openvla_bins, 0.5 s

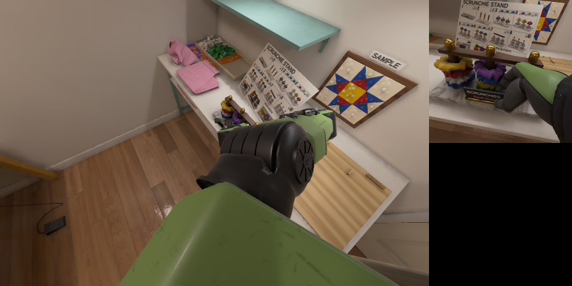R 107 -60 742, -15 5 99, 91 -39 16, 16, tips 14 28 124, 22 61 125, 7 56 124, -11 43 56. Base. Head -58 60. Camera 1439, 0 -50 -87

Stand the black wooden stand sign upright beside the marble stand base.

128 121 117 128 128 128 43 128 128 128 128 128 128 128 128 128 128 128 128 128 128 128 128 128
